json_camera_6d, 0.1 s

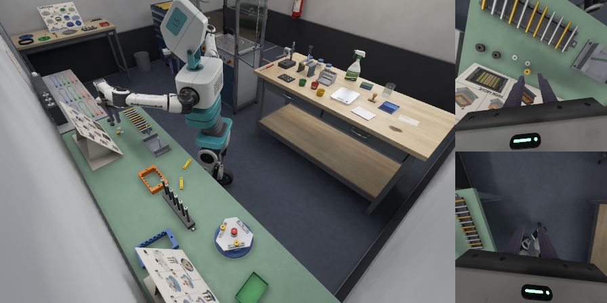R -386 -598 1756, 0 71 71, 91 -29 29, 37. L -737 -205 1555, 0 70 71, 96 19 -19, 37. Base. Camera 1935, 0 -70 -71
{"right": {"position": [-0.386, -0.598, 1.756], "rotation": [-0.413, -0.646, 0.642, 0.911, -0.291, 0.293], "gripper": 0.037}, "left": {"position": [-0.737, -0.205, 1.555], "rotation": [0.271, -0.684, 0.677, 0.962, 0.190, -0.194], "gripper": 0.037}, "base": [0.000, 0.000, 0.000]}

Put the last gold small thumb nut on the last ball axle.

{"right": {"position": [-0.386, -0.598, 1.755], "rotation": [-0.413, -0.647, 0.641, 0.911, -0.292, 0.292], "gripper": 0.037}, "left": {"position": [-0.736, -0.204, 1.553], "rotation": [0.271, -0.685, 0.676, 0.963, 0.193, -0.190], "gripper": 0.036}, "base": [0.011, 0.000, -0.026]}
